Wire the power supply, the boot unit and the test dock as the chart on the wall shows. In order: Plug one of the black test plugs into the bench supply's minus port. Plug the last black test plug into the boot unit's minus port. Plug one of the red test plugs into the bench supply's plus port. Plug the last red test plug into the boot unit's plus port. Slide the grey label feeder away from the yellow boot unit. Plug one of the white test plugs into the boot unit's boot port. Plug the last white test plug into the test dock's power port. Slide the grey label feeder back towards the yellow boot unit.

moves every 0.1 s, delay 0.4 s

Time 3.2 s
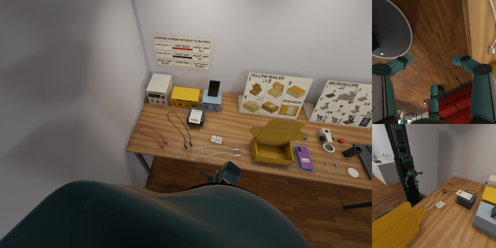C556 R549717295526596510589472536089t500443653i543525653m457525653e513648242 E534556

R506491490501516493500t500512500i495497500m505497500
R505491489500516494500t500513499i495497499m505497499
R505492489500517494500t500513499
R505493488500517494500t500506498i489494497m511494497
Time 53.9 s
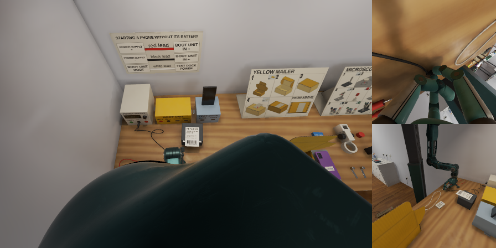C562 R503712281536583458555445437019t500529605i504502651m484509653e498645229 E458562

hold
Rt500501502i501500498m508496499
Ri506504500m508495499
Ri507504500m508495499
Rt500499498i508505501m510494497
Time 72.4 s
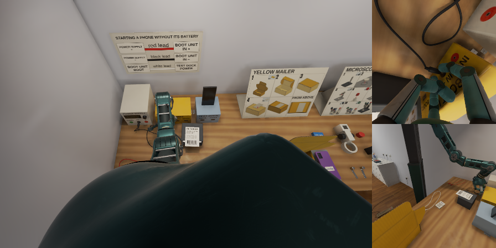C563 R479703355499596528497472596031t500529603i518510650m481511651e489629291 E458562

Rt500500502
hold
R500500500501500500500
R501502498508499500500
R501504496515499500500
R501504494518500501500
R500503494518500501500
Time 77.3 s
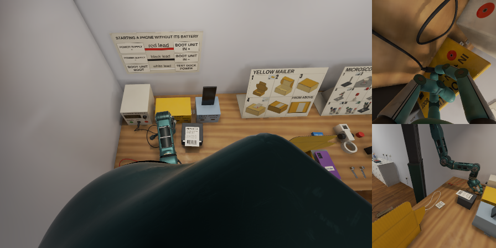C562 R479704357497577564497436577018t500529603i510506651m491505651e492641269 E458562

Rt500500499
hold
hold
hold
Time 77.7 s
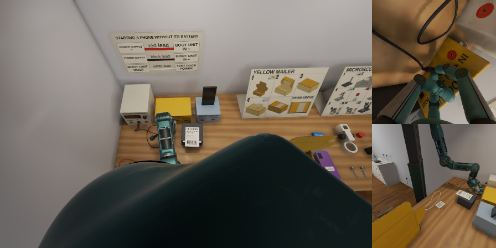C563 R479704356497576565497435576018t500529604i510506651m491505651e492642267 E458562

Ri506504499m494504499
Rt500500501
Ri506504499m494504499
Rt500500502i507504499m493504500
Rt500500502i505503501m494503501
Ri502501502m497502502
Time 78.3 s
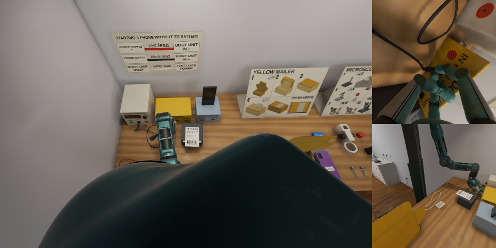C563 R479704356497576565497435576019t500529603i511506651m490506651e492642267 E458562

Rt500500498
hold
Ri499500501
hold
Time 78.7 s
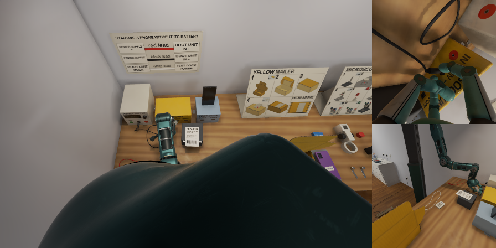C563 R479705355497577564497436577031t500529605i519511650m482510650e492642267 E458562

Rm500500501
Rt500500501
R499500499t500500502
R499503494499500500500t500500502
R498505489498500500500t500500502
R499503492
hold
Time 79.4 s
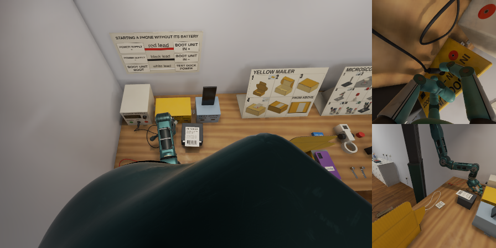C563 R479705355497577564497436577032t500529604i519511653m481511653e492642267 E458562

R500501500
hold
Ri493496500m507496500
Ri486492493m514492493
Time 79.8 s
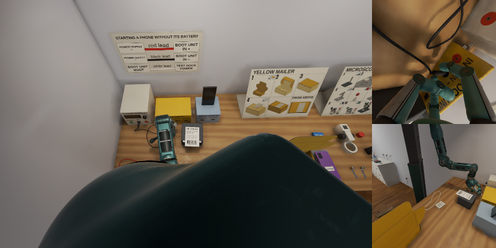C562 R479706352497578563497437578032t500529606i519511653m481511653e492642265 E458562

Ri486492493m514492493
Ri487492492m514492492
Ri487492492m513492492
hold
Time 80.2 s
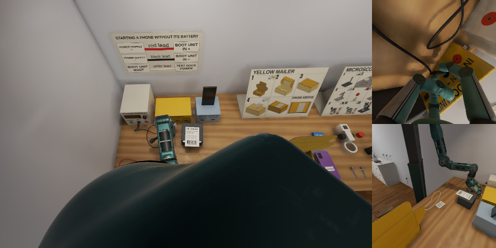C563 R479706352497578563497437578028t500529606i516509653m484509653e492642265 E458562

hold
Rt500500498
Rt500499497
hold
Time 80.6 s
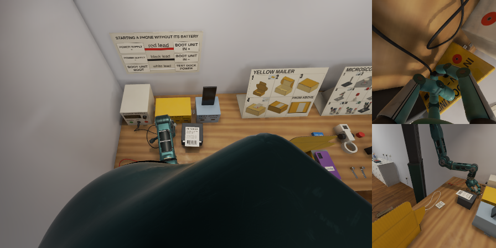C563 R479706352497578563497437578021t500529606i511507650m488507650e492642265 E458562

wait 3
R500498500
R500497501
R499498503
R499499505
R500499506
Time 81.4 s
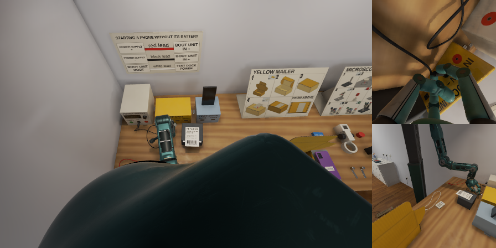C563 R479706352497578563497437578020t500528603i511507650m488507650e492642265 E458562

R500499506
R499499507
R499499507
R500499508
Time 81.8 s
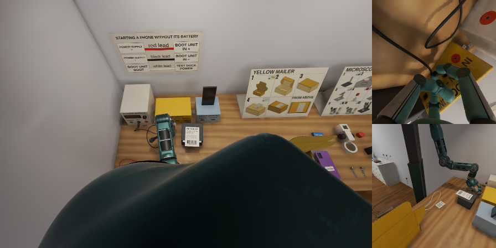C562 R478706353497578562497437578020t500528603i511507650m488507650e492642266 E458562

R500498509
R500498510
R500498510t500501502
R500499509
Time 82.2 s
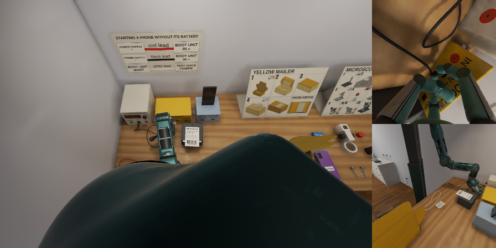C562 R478706355497578562497438578020t500528603i511507650m488507650e492641268 E458562

hold
Rt500500498
hold
hold
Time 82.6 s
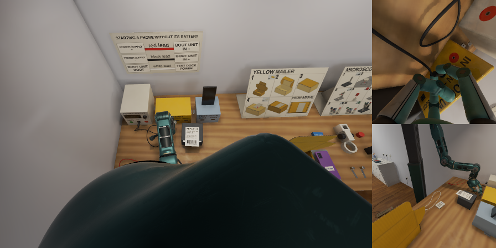C562 R479706356497578562497438578020t500529604i511506650m488507650e491641270 E458562

hold
R500498502
R500498497
hold
R500499498
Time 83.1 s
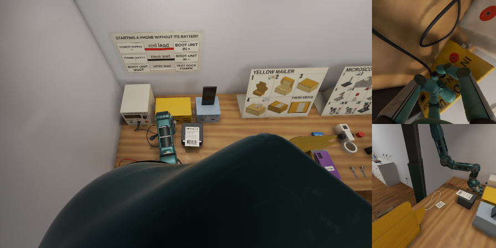C562 R479706356497578562497438578020t500529603i511506649m488507650e491641270 E458562

hold
hold
hold
hold
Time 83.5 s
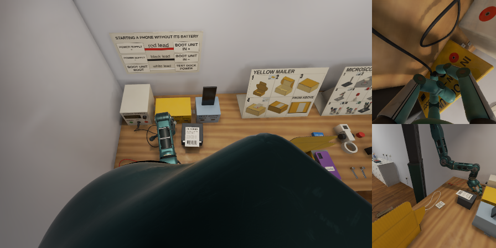C563 R479705355497578563497437578021t500529603i511507650m488507650e492641267 E458562

Ri506504499m494504499
hold
Ri506504499m494504499
Rt500500501i508505500m492505500
Rt500500502i504502502m497502502
Ri501501503m499500503
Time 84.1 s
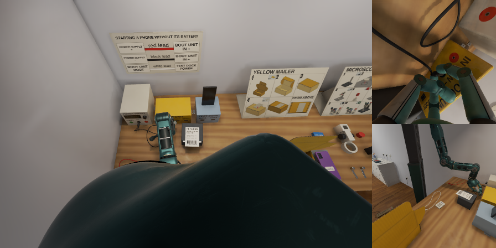C563 R478705355497578563497437578024t500529603i513508649m486508650e492641268 E458562

Rt500500502i498499502m502499502
Rt500501502i498499502m502499502
hold
Rt500500501
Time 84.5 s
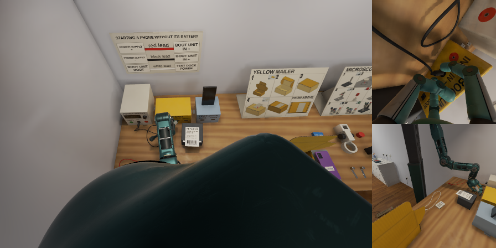C563 R478705355497578563497437578035t500529604i521512650m479512650e492641268 E458562

hold
hold
R500495497500506500500
R499489493500512500500
R497485487499516500500
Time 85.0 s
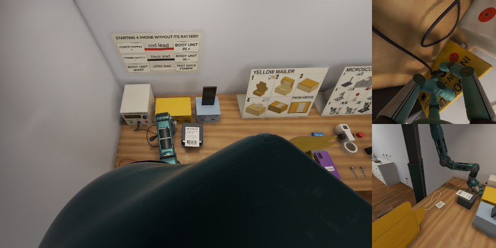C562 R478705355497578563497437578033t500530607i519511653m481511653e492641268 E458562

R496484482499518500500
R496486478499518500500
R496488476499518500500
R496489476500518500500
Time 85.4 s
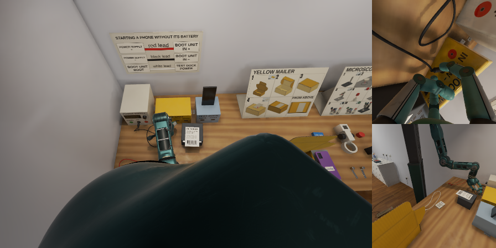C563 R478702352505578563506437578033t500529607i519511653m481511653e491642266 E458562

R496489476500517500500
R496491476499517500500
R496493476499518500500
R495494476499518501500
